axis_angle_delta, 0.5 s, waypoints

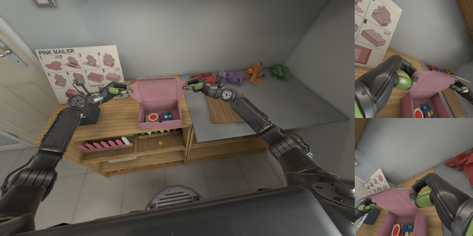R 600 -123 149, 15 95 -26, 99 -16 0, 0, tips 16 43 122, 23 56 125, 6 55 124, -9 41 57, -22 41 51. L 613 160 152, 6 -96 -26, -100 -6 0, 0, tips 14 -41 123, 22 -54 124, 3 -52 125, -10 -40 61, -21 -40 56. Base. Head -8 52. Camera 98 -11 541, 61 -9 -79, -14 -99 0

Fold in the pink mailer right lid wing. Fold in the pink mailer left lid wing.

right position: -0.8 0.3 0.1; rotation: 0.01 0.00 -1.00 16.4; thumb: 0.2 2.3 -1.1; index: -0.2 -1.2 -0.5; middle: -0.1 -1.1 -0.6; ring: 0.0 0.0 0.0; little: 0.0 0.0 0.0
left position: -0.8 -0.2 -0.1; rotation: 0.01 0.00 1.00 16.6; thumb: 0.4 -2.7 -1.3; index: -0.2 1.4 -0.6; middle: 0.2 1.3 -0.7; ring: 0.0 0.0 -0.3; little: 0.0 -0.1 -0.3
base: 0.0 0.0 0.0
